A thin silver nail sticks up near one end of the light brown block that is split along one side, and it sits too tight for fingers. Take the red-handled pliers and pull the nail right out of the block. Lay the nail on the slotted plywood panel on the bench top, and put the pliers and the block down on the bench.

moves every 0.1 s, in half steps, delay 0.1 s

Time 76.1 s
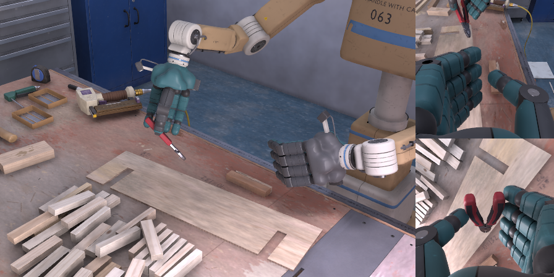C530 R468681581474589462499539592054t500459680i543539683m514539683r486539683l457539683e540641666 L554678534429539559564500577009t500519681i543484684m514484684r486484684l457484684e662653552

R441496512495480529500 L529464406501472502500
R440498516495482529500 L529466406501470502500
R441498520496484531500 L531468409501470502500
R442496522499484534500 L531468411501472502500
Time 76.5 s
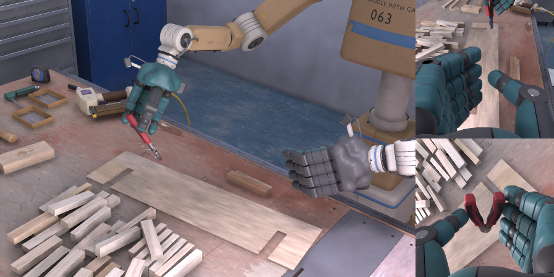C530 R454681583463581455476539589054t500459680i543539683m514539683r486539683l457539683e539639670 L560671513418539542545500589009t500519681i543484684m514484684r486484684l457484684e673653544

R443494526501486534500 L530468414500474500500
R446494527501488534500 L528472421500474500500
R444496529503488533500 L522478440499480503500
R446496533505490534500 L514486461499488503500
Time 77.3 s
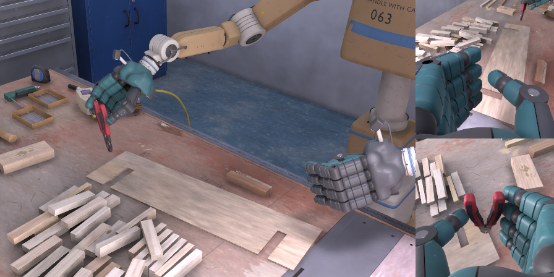C530 R428681596437559449445513582054t500459680i543539683m514539683r486539683l457539683e538638678 L567664491411539522524499597009t500519681i543484684m514484684r486484684l457484684e683650536

R468494530506498525500
R479494520504500518500
R493494511503500509500
hold
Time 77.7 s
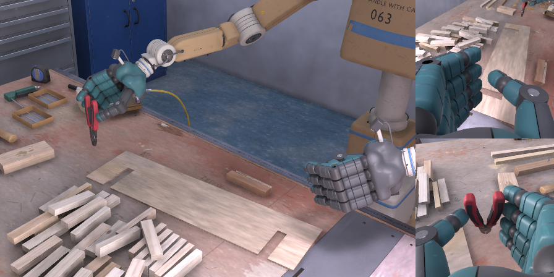C530 R420681602430550450442501581054t500459680i543539683m514539683r486539683l457539683e538637679 L567664490411539522524500597009t500519681i543484684m514484684r486484684l457484684e683650536

hold
hold
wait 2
R506492500
hold
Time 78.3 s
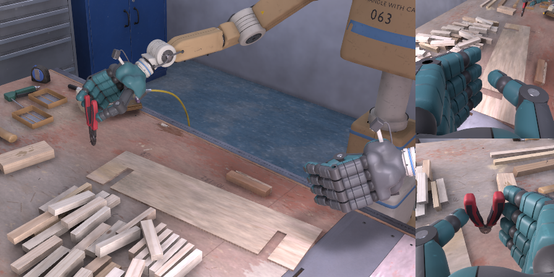C530 R420681602429550450442500582054t500459680i543539683m514539683r486539683l457539683e538638679 L567664490411539522524500597009t500519681i543484684m514484684r486484684l457484684e683650536

R507492502
hold
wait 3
R504492501
Re496504487 Le490500495
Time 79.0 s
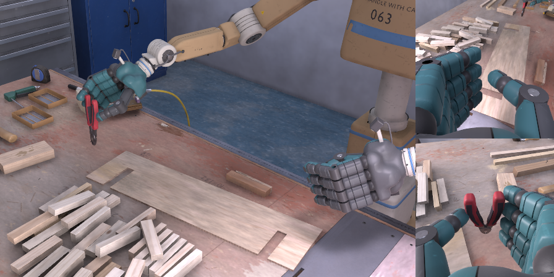C530 R420681602429550450442500582054t500459680i543539683m514539683r486539683l457539683e538638679 L567664490411539522524500597009t500519681i543484684m514484684r486484684l457484684e683650536

L503494501
Re494508489 Le489504493
hold
Re495512491 L504498501e491508492
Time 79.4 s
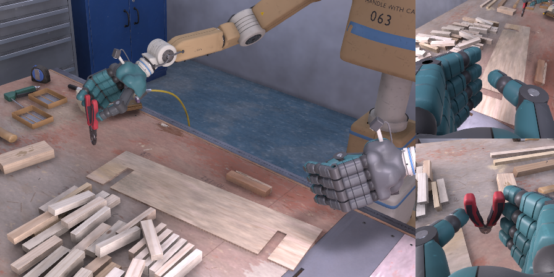C530 R420680602429550450442500581054t500459680i543539683m514539683r486539683l457539683e538639680 L566664490411539522524500597009t500519681i543484684m514484684r486484684l457484684e683651536

Re493514492 Le490512491
R504494501e494516494 Le490514491
Re493514492 Le490512491
Re494516494 Le490514491
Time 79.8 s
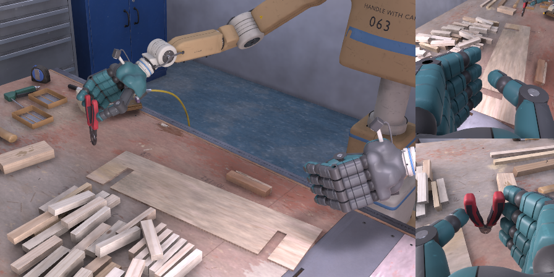C530 R420680602429550450442500582054t500459680i543539683m514539683r486539683l457539683e537642681 L567664490411539522524500597009t500519681i543484684m514484684r486484684l457484684e683655535

Re492518494 Le490516491
Re492518494 Le490516489
R504492501e490520495 Le490518489
Re490522495 Le491520486
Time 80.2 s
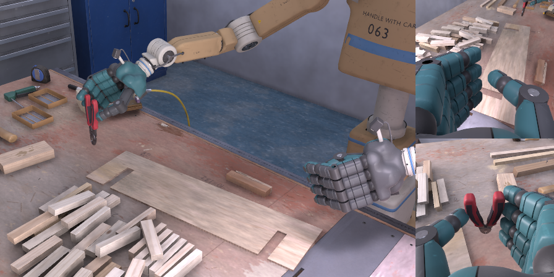C530 R420680602429550450442500582054t500459680i543539683m514539683r486539683l457539683e536646683 L567664491411539522524500597009t500519681i543484684m514484684r486484684l457484684e683659533

Re490522495 Le489520487
Re490522495 Le489520485
Re488524496 Le490522484
Re488526496 L504494501e490524482
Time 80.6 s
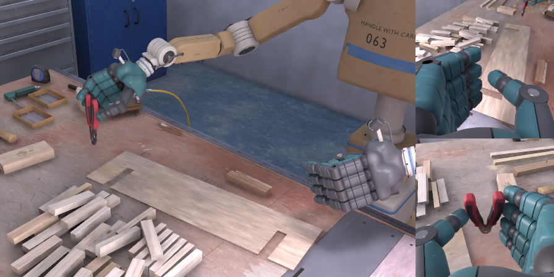C530 R420680602429550450442500582054t500459680i543539683m514539683r486539683l457539683e534651685 L567664490411540522524500597009t500519681i543484684m514484684r486484684l457484684e683665530

Re488524496 Le490524482
R504492501e488524496 Le488524483
Re488524496 Le488524483
R504492501498500501500e487524494 Le488522483
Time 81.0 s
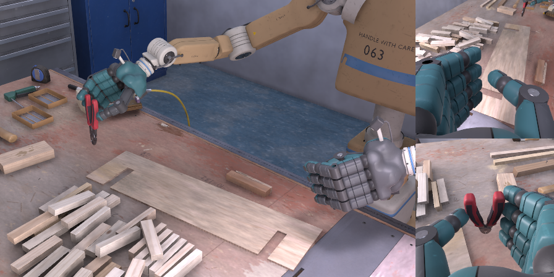C530 R421680602429550450442500582054t500459680i543539683m514539683r486539683l457539683e532656688 L567664491411540522524500597009t500519681i543484684m514484684r486484684l457484684e683671527

R503492501e487524494 Le488522483
Re487524492 Le488522483
Re487524492 Le488522483
Re487524492 Le486522484
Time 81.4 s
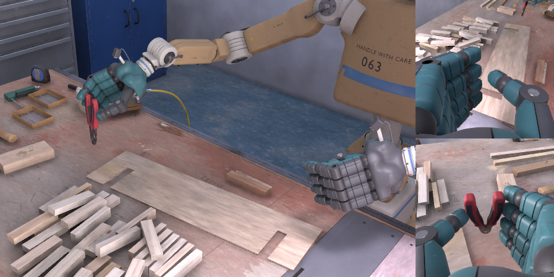C530 R421680602429550450442500582054t500459680i543539683m514539683r486539683l457539683e530661690 L567663490411539522524500597009t500519681i543484684m514484684r486484684l457484684e682676523

Re487524492 Le485522482
Re486524490 Le485522482
Re486524490 Le485520482
Re486524490 Le485520482
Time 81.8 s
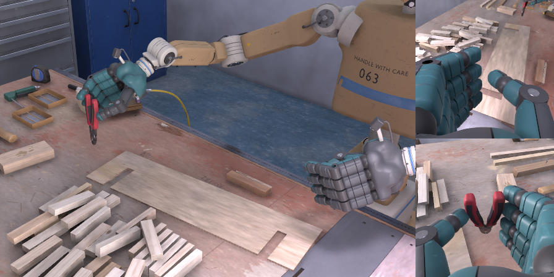C530 R421680602429550450442500582054t500459680i543539683m514539683r486539683l457539683e527665691 L567663491411540522524500597009t500519681i543484684m514484684r486484684l457484684e682682519

Re486524490 Le485520482
Re486524490 Le485520482
Re487524487 Le485520482
Re487524487 Le485520482
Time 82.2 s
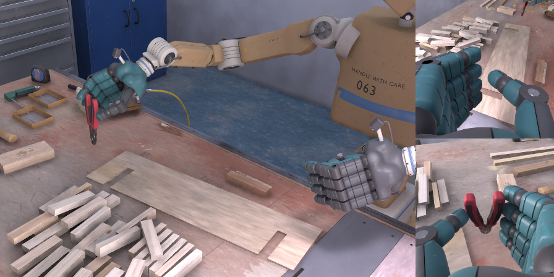C530 R421680602429550450442500582054t500459680i543539683m514539683r486539683l457539683e524669692 L567663491411539522524500597009t500519681i543484684m514484684r486484684l457484684e681686515

Re487524487 Le483520482
Re487524487 Le483520482
Re487524487 Le483518482
Re487524487 Le484518484
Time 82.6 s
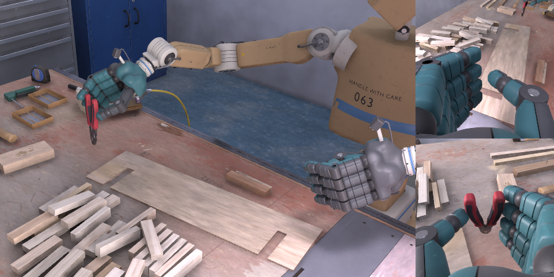C530 R421680602429550450442500582054t500459680i543539683m514539683r486539683l457539683e522672693 L567663490411539522524500597009t500519681i543484684m514484684r486484684l457484684e679691510

Re487524486 Le484518484
Re487524486 Le484518484
Re489526485 Le482518485
Re489526485 Le482518485
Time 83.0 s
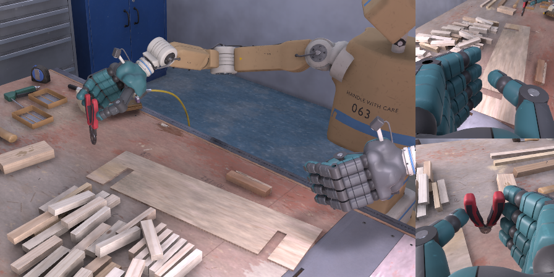C530 R421680602429550450442500582054t500459680i543539683m514539683r486539683l457539683e520675694 L567664491411540522524500597009t500519681i543484684m514484684r486484684l457484684e678694506

R504496501e489526485 L503498501e483518487
Re490524484 Le484516489
R503494503e490522484 Le484512491
Re490522484 L504498501e485512492
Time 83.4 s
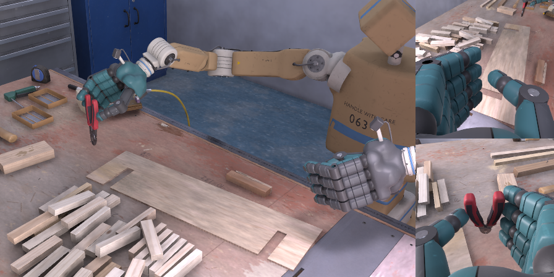C530 R421680602429550450442500582054t500459680i543539683m514539683r486539683l457539683e518677694 L567664491411539522524500597009t500519681i543484684m514484684r486484684l457484684e677697502

Re492522484 Le485512492
Re492522482 Le485512494
Re492522482 Le485510494
R503496503e492522484 Le486510496
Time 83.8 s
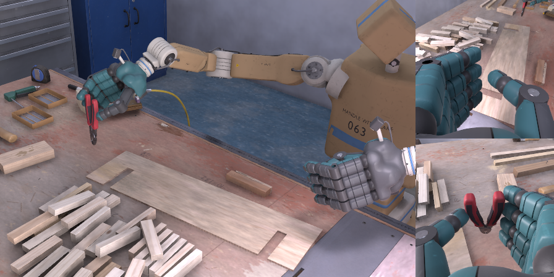C530 R421680602429550450442500582054t500459680i543539683m514539683r486539683l457539683e517678694 L567664491411539522524500597009t500519681i543484684m514484684r486484684l457484684e676699500

Re493520485
hold
R504496501e494520481 L504500499e487508500
Le487508500
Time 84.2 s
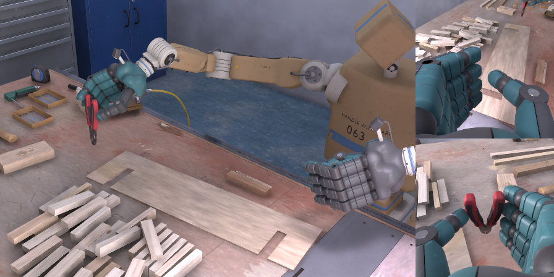C530 R420680602429550450442500582054t500459680i543539683m514539683r486539683l457539683e517679694 L567664491411539522524500597009t500519681i543484684m514484684r486484684l457484684e675700498

hold
L503496501
hold
hold
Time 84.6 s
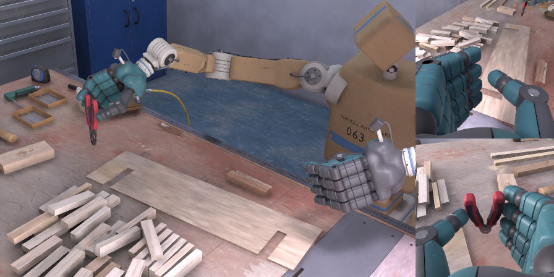C530 R421680601429550450442500582054t500459680i543539683m514539683r486539683l457539683e516680694 L567664490411539522524500597009t500519681i543484684m514484684r486484684l457484684e675700498

R503496503
hold
R503496501
R496498493499500503500
R483500480497500505500
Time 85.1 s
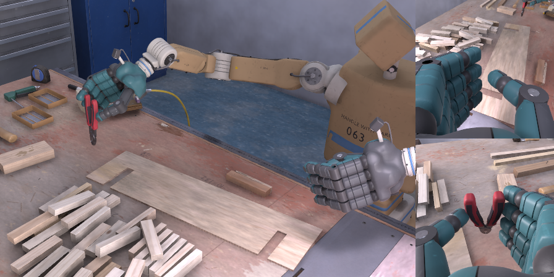C530 R420680601429550450442500582054t500459680i543539683m514539683r486539683l457539683e516680694 L567664491411539522524500597009t500519681i543484684m514484684r486484684l457484684e675701498

R465504465494500508500
R450504453493500511500
R446504446491500511500
R447502444492502513500 L504496501
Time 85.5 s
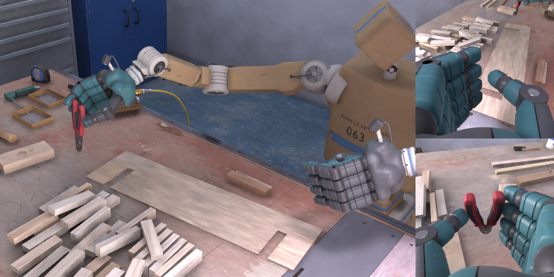C530 R410682593427544447442500581054t500459680i543539683m514539683r486539683l457539683e513688682 L566664490411539522524500597009t500519681i543484684m514484684r486484684l457484684e675701498

R448506446492502513500
R453510448491502511500
R462512456493502511500
R469510464493502511500
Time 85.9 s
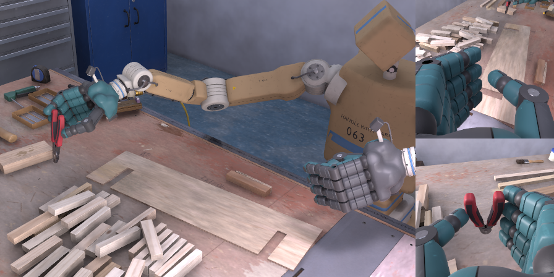C530 R398685581424535445442501581054t500459680i543539683m514539683r486539683l457539683e512694663 L567664490411539522524500597009t500519681i543484684m514484684r486484684l457484684e675701498

R471514470495502510500
R472518474494500508500
R477518476494500508500
R483512482496502508500
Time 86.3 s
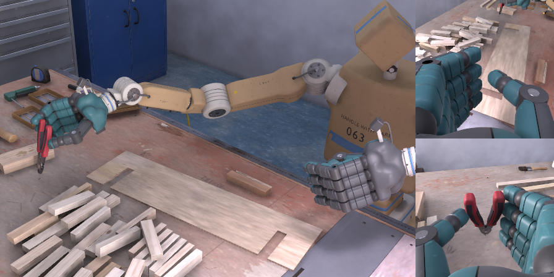C530 R391690573422528444441500581054t500459680i543539683m514539683r486539683l457539683e512694652 L567664490411539522524500597009t500519681i543484684m514484684r486484684l457484684e675701498

R495504491
hold
R506492504
hold
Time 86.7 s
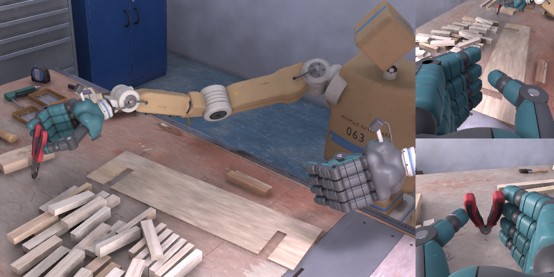C530 R389691571421526444442499581054t500459680i543539683m514539683r486539683l457539683e512694647 L567664490411539522524500597009t500519681i543484684m514484684r486484684l457484684e675701498

R505494503498500501500
R502496499
R499500496
R498500494
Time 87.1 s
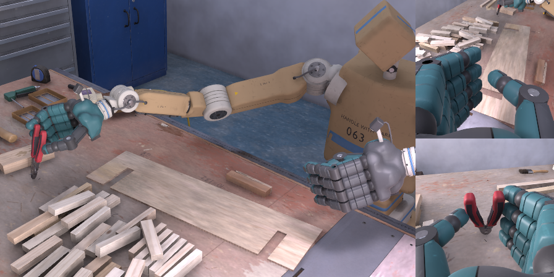C530 R388692571421526444442500581054t500459680i543539683m514539683r486539683l457539683e512693647 L567664490411539522524500597009t500519681i543484684m514484684r486484684l457484684e675701498

R500498494
R503496497
hold
hold
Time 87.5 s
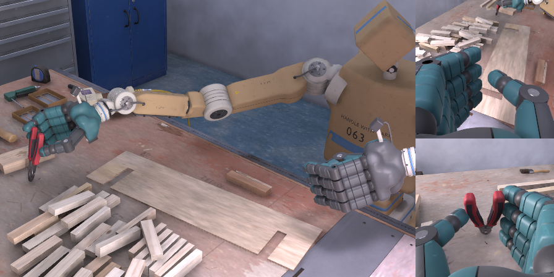C530 R386693569421526444442500581054t500459680i543539683m514539683r486539683l457539683e512691643 L567664490411539522524500597009t500519681i543484684m514484684r486484684l457484684e675701498

R512494504
R515496508
R516498509
R515498508
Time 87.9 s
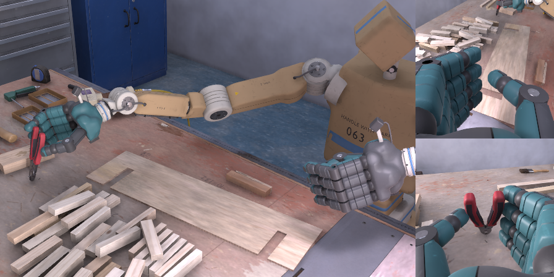C530 R387693570421526444442500582054t500459680i543539683m514539683r486539683l457539683e512693645 L567664490411539522524500597009t500519681i543484684m514484684r486484684l457484684e675701498

R516498505
R517498507
R515498508
R516496509
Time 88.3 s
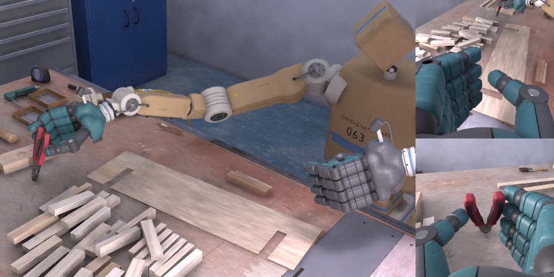C530 R390694571421525444442500582054t500459680i543539683m514539683r486539683l457539683e513696648 L567664490411539522524500597009t500519681i543484684m514484684r486484684l457484684e675701498

R516496509
R516496509
R516496509
R514496510
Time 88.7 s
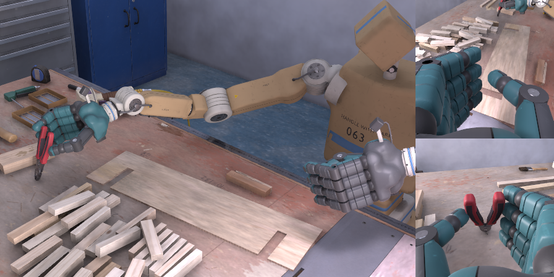C530 R392694573421525444442500582054t500459680i543539683m514539683r486539683l457539683e513698652 L567664490411539522524500597009t500519681i543484684m514484684r486484684l457484684e675701498

R513496508
R515494508
hold
hold
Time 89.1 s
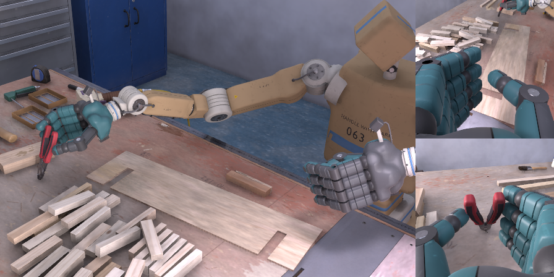C530 R394694574421525444442500582054t500459680i543539683m514539683r486539683l457539683e513700656 L567664490411539522524500597009t500519681i543484684m514484684r486484684l457484684e675701498

R505496503
hold
R503496501
R497494499
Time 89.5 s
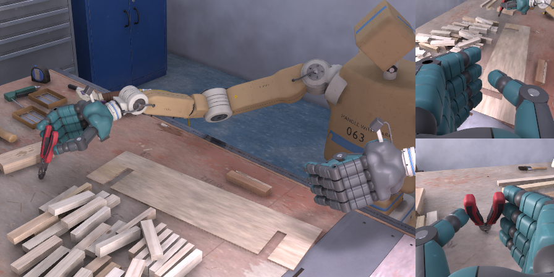C530 R394694574421525444442500581054t500459680i543539683m514539683r486539683l457539683e513700656 L567664490411539522524500597009t500519681i543484684m514484684r486484684l457484684e675701498

R495492497
R498496501
R506498506
R515498512502500499500
